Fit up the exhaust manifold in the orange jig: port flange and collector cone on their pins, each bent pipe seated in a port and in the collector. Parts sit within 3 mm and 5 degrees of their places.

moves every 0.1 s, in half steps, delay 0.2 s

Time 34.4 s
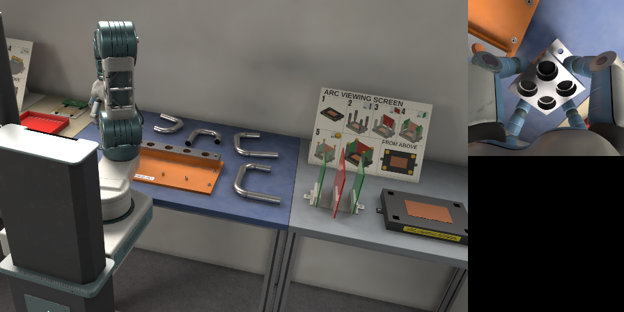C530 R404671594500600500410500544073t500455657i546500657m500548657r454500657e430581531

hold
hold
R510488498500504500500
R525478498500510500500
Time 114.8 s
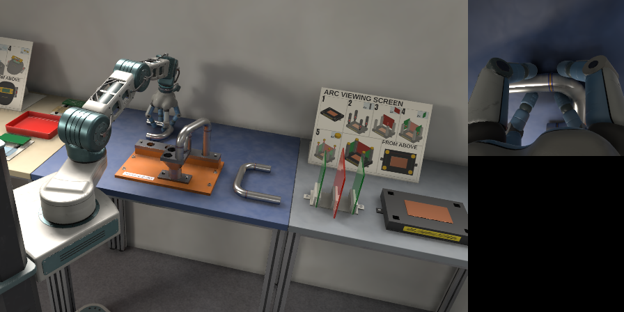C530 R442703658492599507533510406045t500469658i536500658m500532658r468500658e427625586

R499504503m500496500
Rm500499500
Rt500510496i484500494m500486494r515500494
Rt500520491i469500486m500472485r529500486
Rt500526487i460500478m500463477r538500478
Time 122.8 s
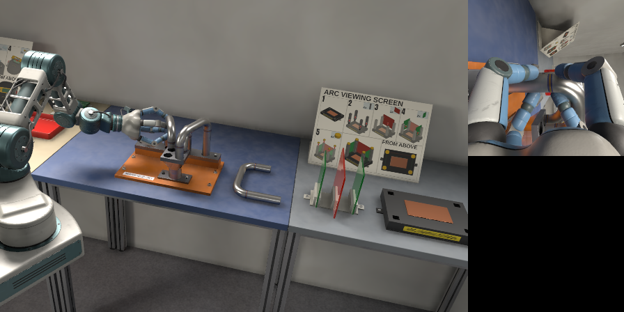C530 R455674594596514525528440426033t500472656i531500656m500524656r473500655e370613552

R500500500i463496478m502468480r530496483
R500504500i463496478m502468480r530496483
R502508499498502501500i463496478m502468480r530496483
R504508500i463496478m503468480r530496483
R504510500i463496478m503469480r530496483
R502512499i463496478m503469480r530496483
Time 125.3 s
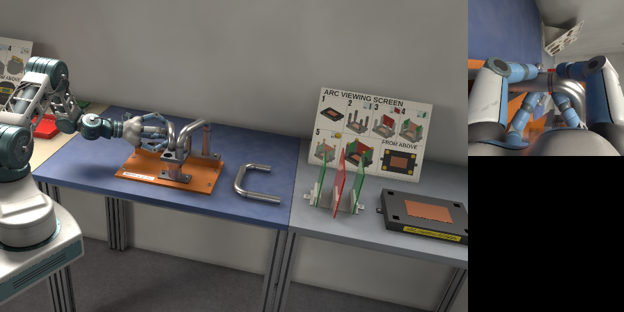C530 R456680594596515524528439426037t500469656i534500657m500526656r472500656e371618555

Rt500493501m500513500r490500501
Rt500498501i501500501m500507501r495500501
hold
Rm500502501
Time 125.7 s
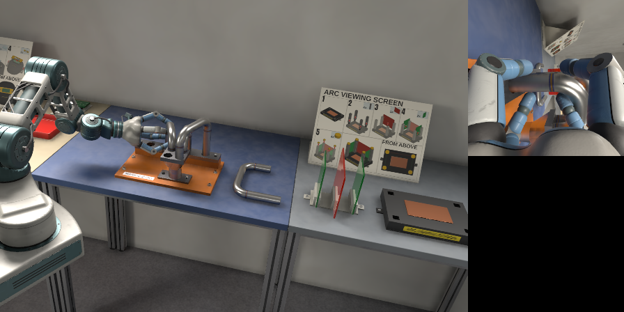C530 R455681594596515524528439426059t500460657i541500657m500538656r462500657e371618556

Rm500502501
hold
R488498499
R471496493m500501501
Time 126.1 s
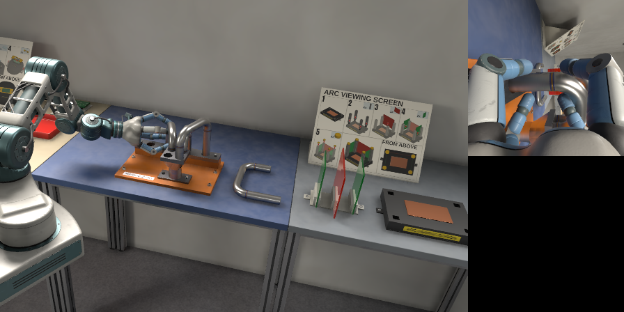C530 R456681594596515524528439426062t500460657i540500658m500541657r460500657e371618556

R453494488m500500501
R446490487
R454490490m500498500
R468492492m500498499
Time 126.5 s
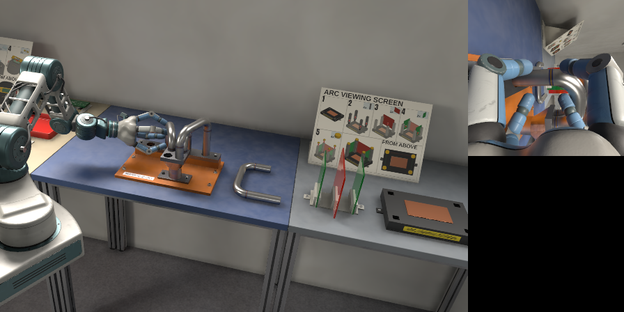C530 R450680592596515524528439426063t500460657i540500658m500542658r460500657e367617554

R482498495
hold
hold
hold
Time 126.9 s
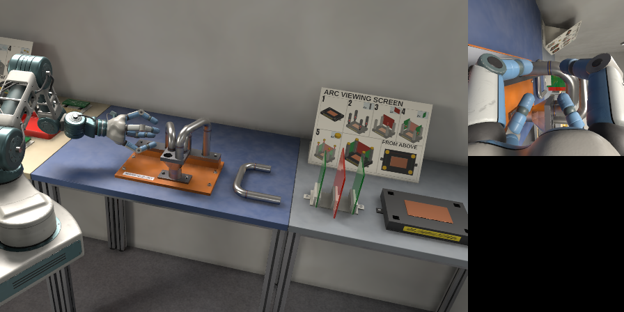C530 R443678590596515524528439426061t500460657i540500658m500540658r460500657e361616552

R502488495500500504500
R506472489500502509500
R515444478499502518500
R524422470500502524500
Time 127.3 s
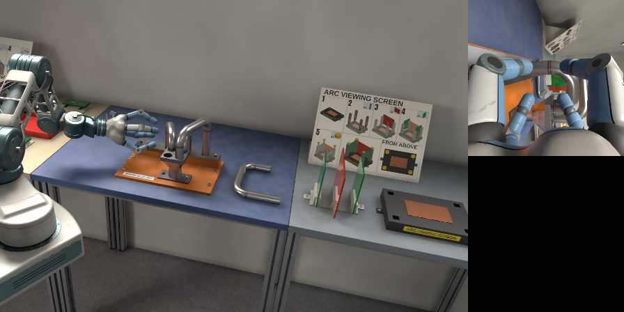C530 R443678590596516524529439426060t500460657i540500658m500540657r460500657e361615551

R533406461500504530500
R546402460499504533500
R560404463497504534500
R575408467497504534500
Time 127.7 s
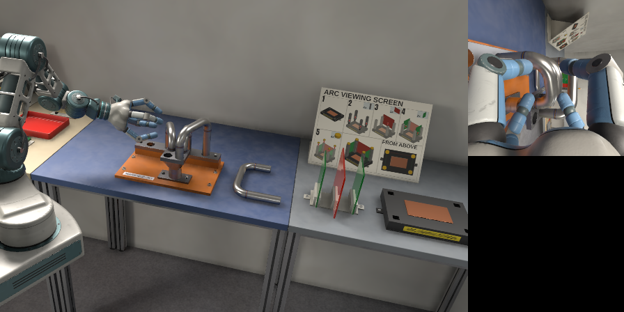C530 R447663584593531522536444425060t500460657i540500658m500540657r460500657e365594535

R588416472499504533500
R598428474499504533500
R605452471497506534500
R609478465498506536500
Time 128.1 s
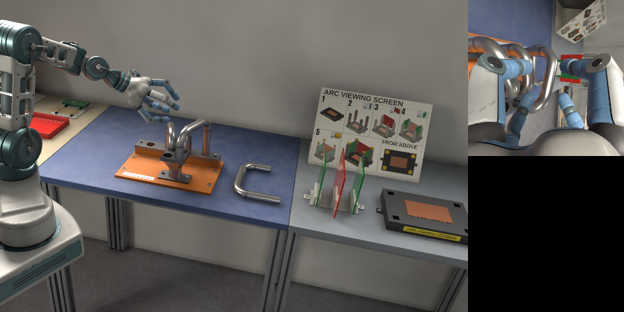C530 R462645577583553519547453425060t500460657i540500658m500540657r460500657e372583514

R609504461498506536500
R609522459498506536500
R604542463496508537500
R599558472496508537500
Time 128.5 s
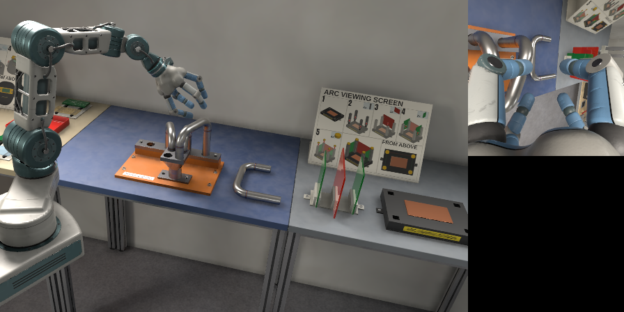C530 R484640570568572514554464424060t500461657i540500658m500540657r460500657e388583515

R594572485496508537500
R587582494496508537500
R571596504496508535500
R557606506496508530500e610570531
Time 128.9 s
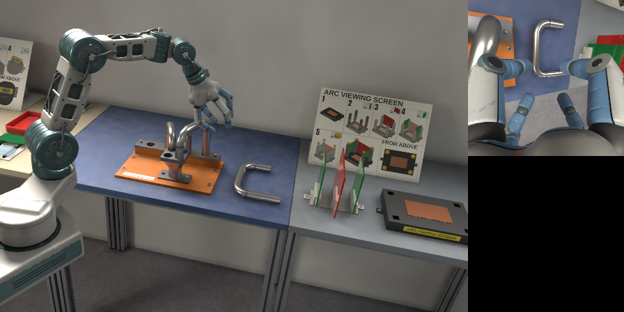C530 R504651565546588507557476422060t500461657i540500658m500540657r460500657e414588522

R545612504496506526500
R541614499498506525500
R534604498498506521500
R525588498498504516500
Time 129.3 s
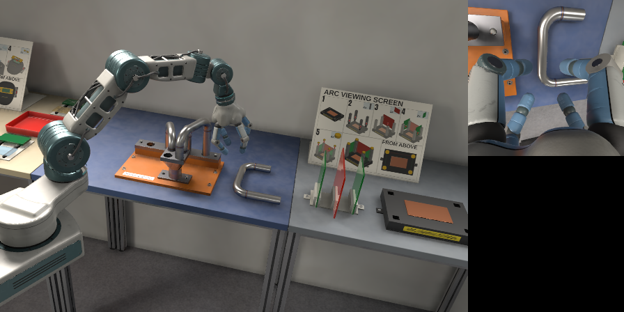C530 R517673565525597501557486419060t500461657i540500658m500540657r460500657e439602529

R514562502499502512500
R510540502499502507500
R505520502
hold
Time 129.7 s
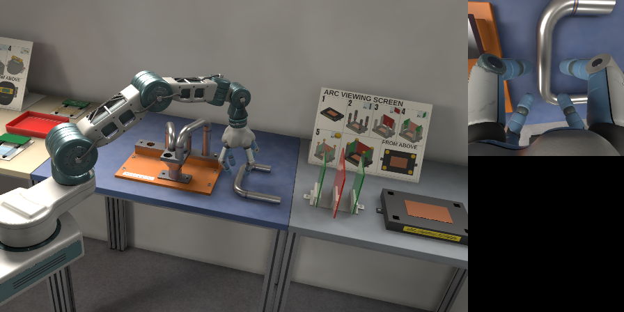C530 R522692565512599498556492418060t500461657i540500658m500540657r460500657e453615531

hold
hold
hold
R498508501
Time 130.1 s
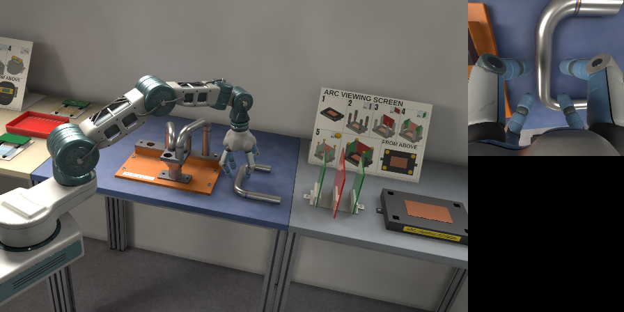C530 R523694565510599498555492417060t500461657i540500658m500540657r460500657e455617531

R497518503503500501500
R499528503
R501532502
R498530501
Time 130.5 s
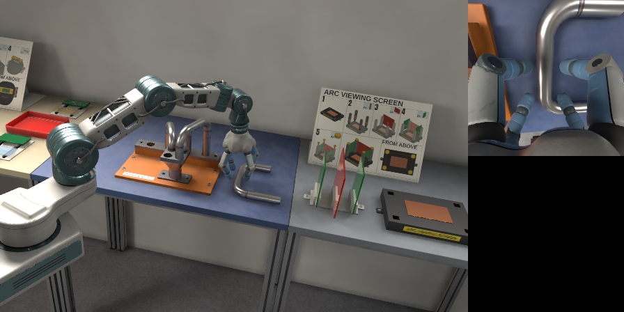C530 R522697566510599499555493417060t500461657i540500658m500540657r460500657e455618531

R498524501
R500512500
R501504502
R501502502
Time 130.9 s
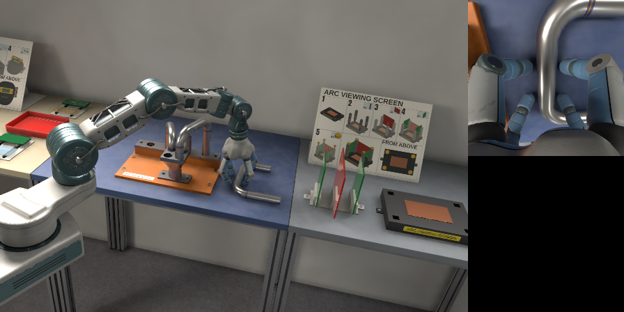C530 R522703566510600499555493417060t500461657i540500658m500540657r460500657e455620532

Rt500505500i495500500m500495500r505500500
hold
R501500502t500505500i495500500m500495500
Rt500505500i495500500m500495500r505500500
Rt500505500i495500500m500495500r505500500
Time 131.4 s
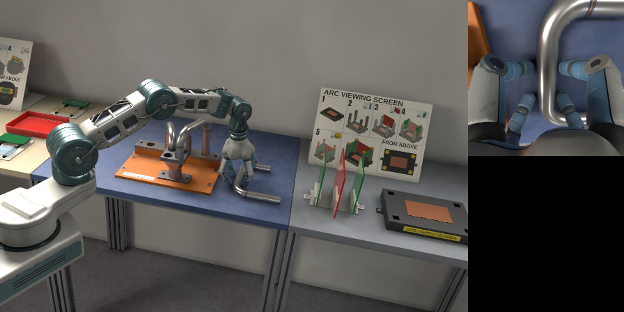C530 R522703566510600499556493417054t500464657i537500658m500537657r462500657e456620532

Rt500505500i495500500m500495500
Rt500505500i499500500m500499500r505500500
Rt500499500m500501500r505500500
hold
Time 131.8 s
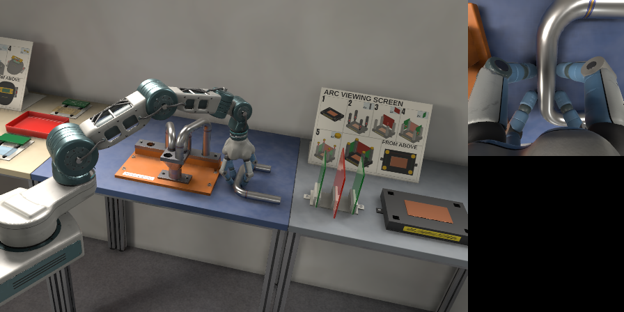C530 R522703566510599499555493417044t500470658i533500658m500532658r468500657e456620532

Rt500506498i490500497m500490497r507500498
Rt500517493i475500489m500475489r522500489
Rt500526488i462500480m500463480r535500480
Rt500526486i460500476m500461477r537500477
Rt500525487i461500477m500462478
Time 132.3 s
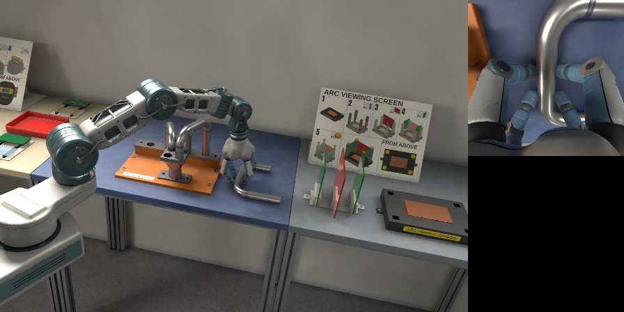C530 R522703566510599499555493417039t500472657i530500657m500530657r472500657e456620532

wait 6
R500496500
R502488499
R502478499
R500462500
R497450499
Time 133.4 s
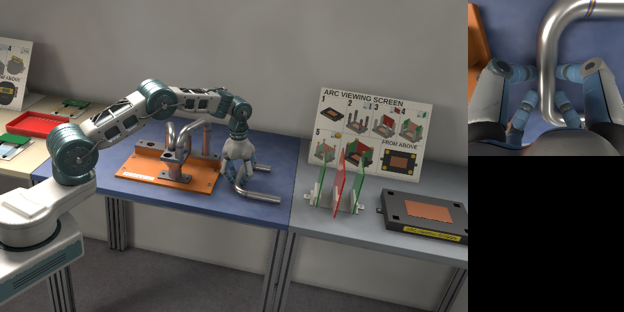C530 R522702566510599499556493417037t500473656i530500657m500529657r473500656e456620532

R497444499
R497450497
R497462499
R498474501
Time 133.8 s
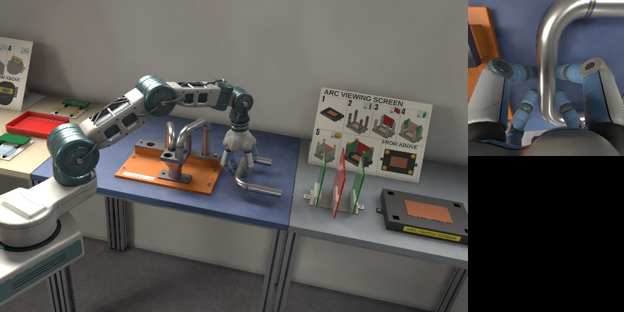C530 R522693566510600499555494417037t500473656i530500657m500529657r473500656e455617531

R499486503
hold
hold
R500496500499500498500
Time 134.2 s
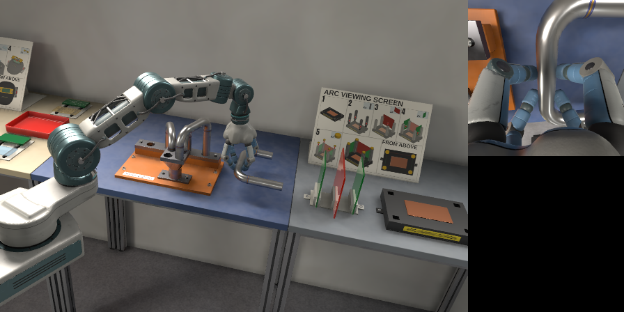C530 R522688566510600499555494417037t500473656i530500657m500529657r473500656e454615530

hold
hold
hold
R497486499500494496500m499462478r535500479
R494472501499486494500
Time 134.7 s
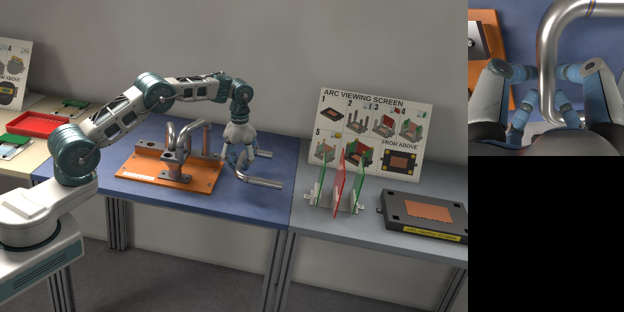C530 R522688566510599499555493417037t500473656i530500657m500529657r473500656e454615531

R486444504500470489500
R483422505500458485500
R476408506498448481500
R470404507496442480500
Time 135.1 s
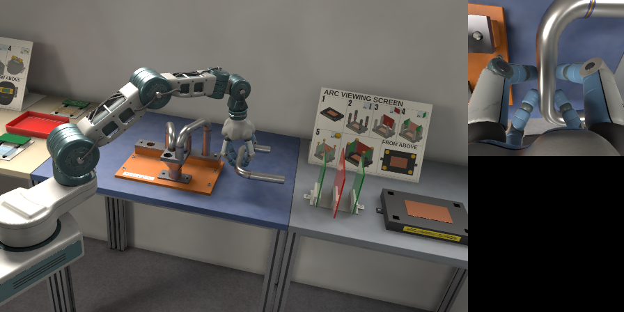C530 R521682567514599500564491424037t500473656i530500657m500529657r473500656e450610530

R467404506494440476500e427446484
R465406505491440475500
R461410502489440474500
R464416498488440473500
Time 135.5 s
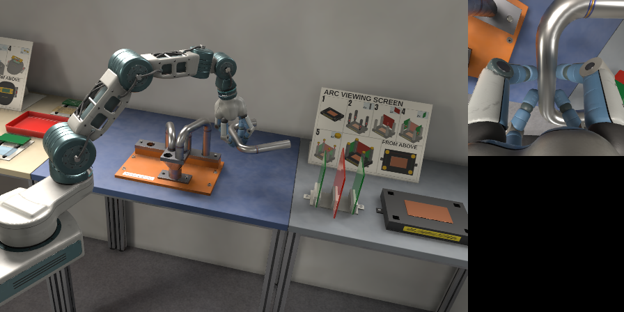C530 R516663568527596507587479456037t500473656i530500657m500529657r473500656e437597526

R463422495485440472500
R458426494482440469500
R454434494479440468500
R449442489477442467500
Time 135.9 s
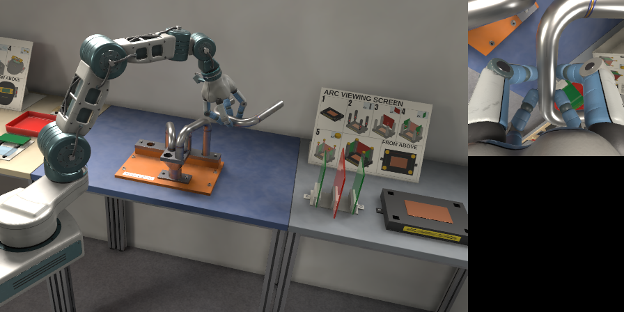C530 R508645568541590515591459500037t500473656i529500657m500529657r473500656e421588520

R443450486473442464500m499463478
R437458482472444462500t500524488m499463478
R434468483470444461500m499463478
R434478483467446460500m499463478e406494456
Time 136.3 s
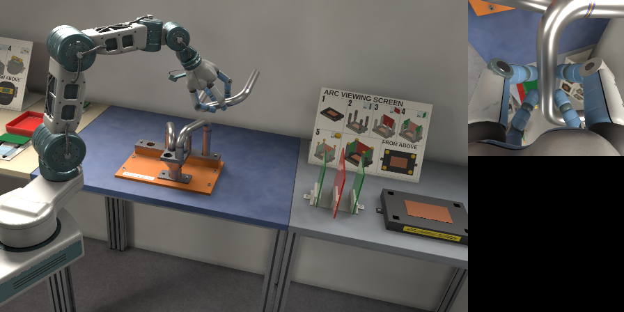C530 R498633566555581521568442545037t500473656i529500657m500529657r473500656e404582511

R433490488464450459500m499463478
R431496493463452460500m499463478r534501480
R431502497460454459500m499463478
R431508502459456457500m499463478
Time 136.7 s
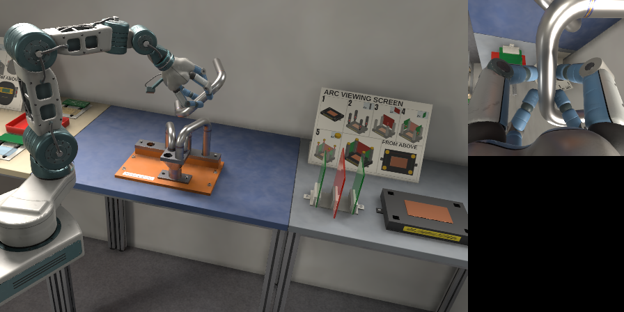C530 R485628563568568529525442578037t500473656i529500657m500529657r473500656e384581501

R432514508458460455500m499463478
R437518515456462454500m499463477
R442528523456466454500m499463477
R447536528454468455500m498463477
